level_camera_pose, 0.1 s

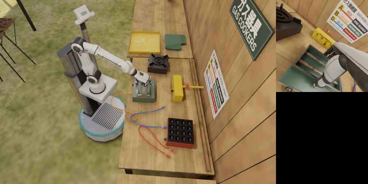R 30 1274 1057, 5 100 -1, 100 -5 -6, 87, tips 15 -4 177, 18 144 177, 9 64 89, -15 60 80, -31 59 72. Base. Camera 2212, -2 80 60, 100 2 0
R507819514505600499600495494087t500500500i500500500m500500500r500500500l500500500 B500500500

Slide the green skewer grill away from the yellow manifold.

R506821516500600500600500495072t507531503i504470505r500500499l501500500
